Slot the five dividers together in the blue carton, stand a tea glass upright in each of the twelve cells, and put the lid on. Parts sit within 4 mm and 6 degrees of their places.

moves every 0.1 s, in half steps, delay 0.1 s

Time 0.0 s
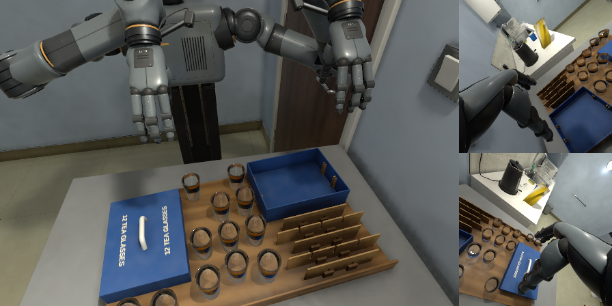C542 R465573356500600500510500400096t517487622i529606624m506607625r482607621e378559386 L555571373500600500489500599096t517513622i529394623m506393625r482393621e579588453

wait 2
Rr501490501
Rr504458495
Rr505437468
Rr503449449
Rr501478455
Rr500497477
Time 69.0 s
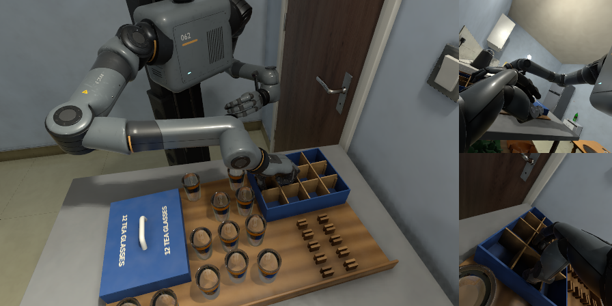C542 R528641370508600505594491534062t517508623i527586625m506586624r487540567e414579359 L496620437407515467477546586015t517469623i525437624m506437624r486437621e488624547

R500472500
R500452500
R500436500
R499438502
R500454500
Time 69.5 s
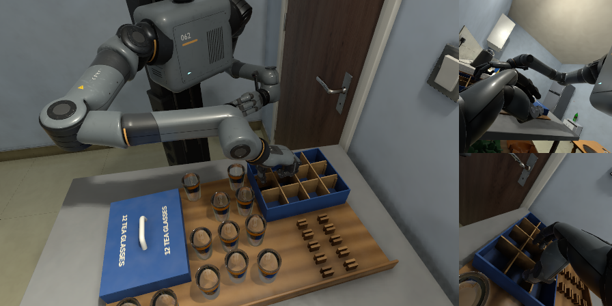C542 R528631370508600505594491534062t517507623i527586625m506586624r487540567e414575359 L496620437407515467477546586015t517469623i525437624m506437624r486437621e488624547

R500474500
R500490500
hold
hold
hold
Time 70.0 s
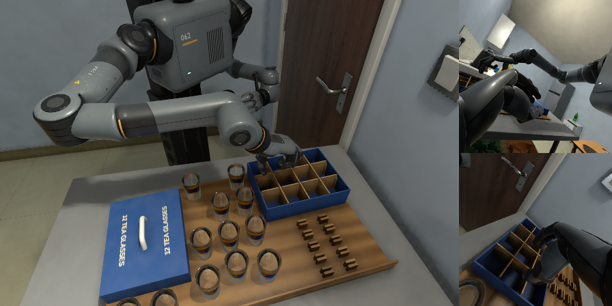C542 R528625370508600505594491534062t517507623i527586625m506586624r487540567e413572359 L496620437407515467477546586015t517469623i525437624m506437624r486437621e488624547

B499500495
B495500481
R498500499 B491500462
R494498500498502499500 B488501448
L494498500 B487501443
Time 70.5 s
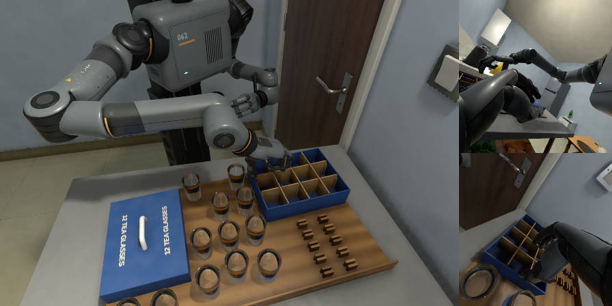C542 R514625365508600503597491524062t517507623i527586625m506586624r487540567e399572366 L490620436404515476485546587015t517469623i525437624m506437624r486437621e491624546

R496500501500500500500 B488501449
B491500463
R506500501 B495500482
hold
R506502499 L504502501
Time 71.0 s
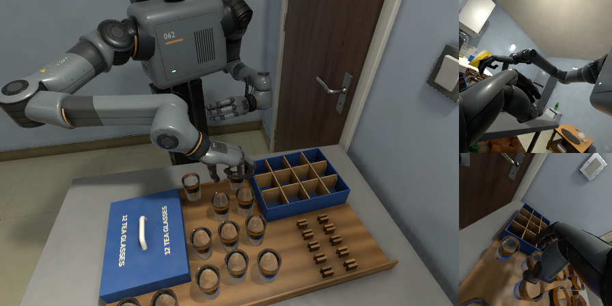C542 R496624363509600502599491512062t517507623i527586625m506586624r487540567e382572376 L480619435402515488496546588015t517469623i525437624m506437624r486437621e496624544

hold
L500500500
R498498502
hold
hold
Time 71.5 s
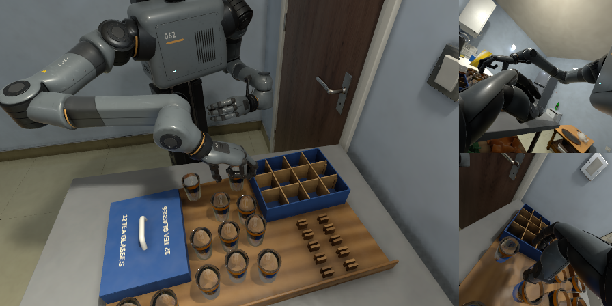C542 R497625363508600502599491513062t517507623i527586625m506586624r487540567e383572376 L481620436402515487496546588015t517469623i525437624m506437624r486437621e496624545

R505504495500514502500
R510506489501528504500
R512508486501540504500
R515510482499548504500
R517512480499552504500
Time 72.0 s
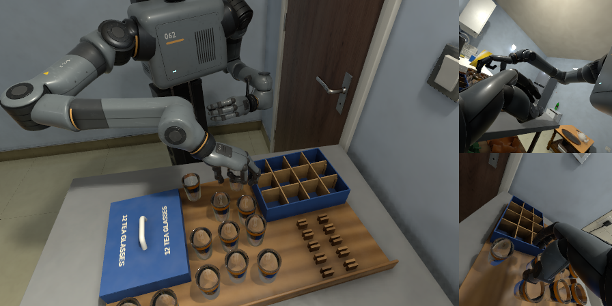C542 R500626359505600501599495484062t517507623i527586625m506586624r487540567e385575376 L481620435402515487496546588015t517469623i525437624m506437624r486437621e496624545

R517512480499552504500
R517514480501552506500
R515512480501550506500
R513508484499540504500
R510506489499528504500
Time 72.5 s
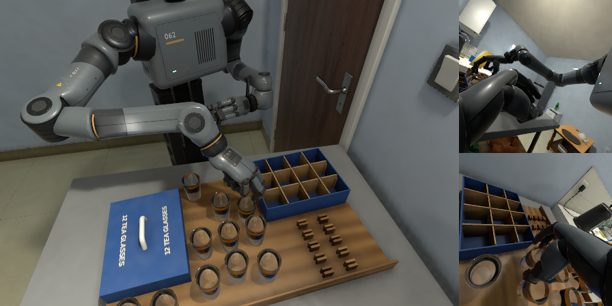C542 R504629354501600501581500442062t517507623i527586625m506586624r487540567e393583374 L481620435402515487496546589015t517469623i525437624m506437624r486437621e496624545

R505504495500514502500
hold
hold
hold
hold
R500496498500490500500
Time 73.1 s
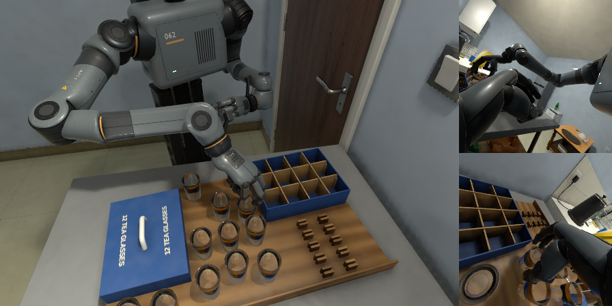C542 R505630353500600500578500437062t517507623i527586625m506586624r487540567e394584374 L481620435402515487496546589015t517469623i525437624m506437624r486437621e496624545

R501492496500476500500
R499494492498466500500
R499498492498458500500
R502500490500452500500
R502500490500452500500
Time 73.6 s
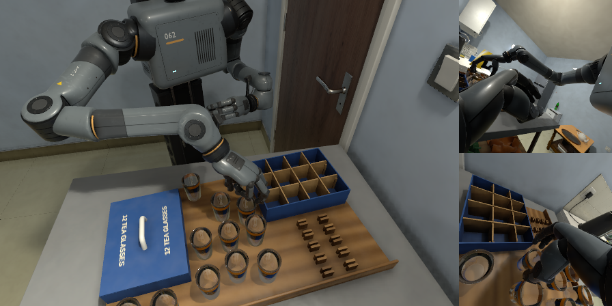C542 R505629351500600500594500467062t517507623i527586625m506586624r487540567e393580373 L481620435402515487496546588015t517469623i525437624m506437624r486437621e496624545

R502500490500452498500
R502500490500452500500
R500502490500452500500
R502502490500452500500
R502502490500454500500
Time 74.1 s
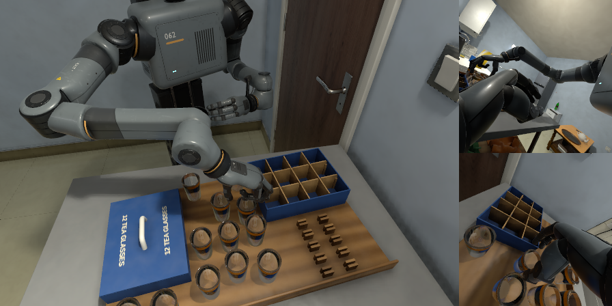C542 R505630349500600500599500512062t517507623i527586625m506586624r487540567e397577372 L481620435402515487496546588015t517469623i525437624m506437624r486437621e496624545

R501500492500456500500
R501500494500464500500
R501500496500476500500
R500502498500488502500
hold
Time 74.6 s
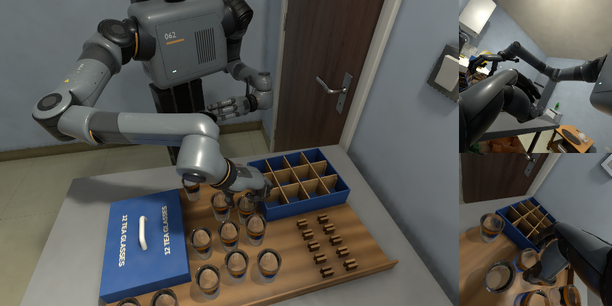C542 R505630347500600500592500540062t517507623i527586625m506586624r487540567e403578370 L481620435402515487496546589015t517469623i525437624m506437624r486437621e496624545

R498500500500500500500
Re498490498
hold
hold
hold
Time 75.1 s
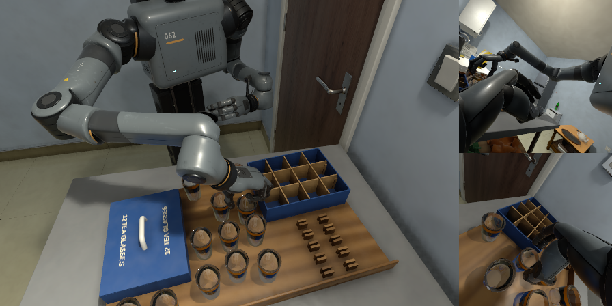C542 R505630347500600500592500540062t517507623i527586625m506586624r487540567e403577370 L481620435402515487496546589015t517469623i525437624m506437624r486437621e496624545

R502516500t500504500i500497500m500497500
R502532500t500509500i499492500m500492500
R502528498t500513500i499488500m500488500
R502516498t500502500i500499500m500499500
Rt500506499i500498499m500498499r500500499
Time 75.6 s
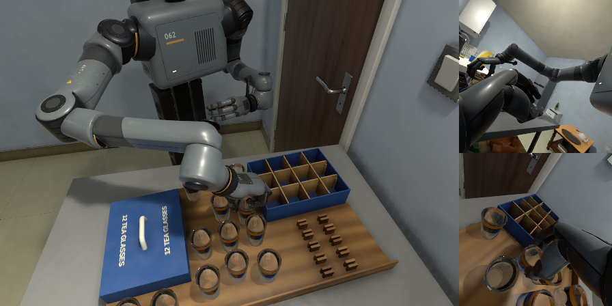C542 R505635347500600500592500540045t517516624i526578625m506577625r487540567e404579371 L481620435402515487496546589015t517469623i525437624m506437624r486437621e496624545

R498500502t501512498i500496499m500497499r500500497
R500480500t501516498i499492499m500493499
R500456500t501513498m500494499r500500497
R500428500t501514498i499490499m500493499r500500497
R499410504500502500500m500492499r500500497
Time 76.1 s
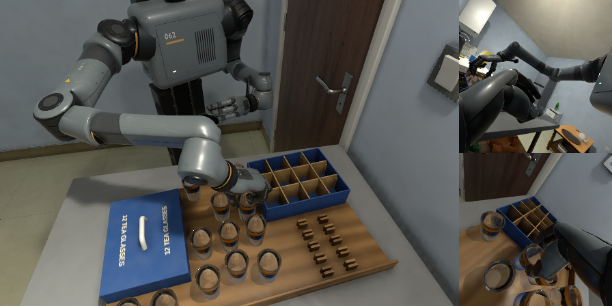C542 R505627347500600500592500540042t516519623i526578624m506576624r487540563e403576370 L481620435402515487496546589015t517469623i525437624m506437624r486437621e496624545

R504412515500510500500r500500497
R508426528500520502500t502515497m500493498r500500497
R512456536500528502500
R515484543500534500500m500494498r500501498e477478502
R515496547500536498500e481488503
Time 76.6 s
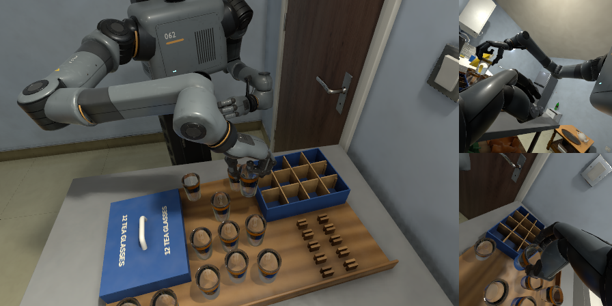C542 R508611355499600500598501520041t517519623i526577624m506576624r487541558e399568370 L481620435402515487496546589015t517469623i525437624m506437624r486437621e496624545

R513496547500534500500e489496502
R513498547502534500500r500501499e494496501
R515498545502536498500
R515498547500536500500
R517498547500536500500
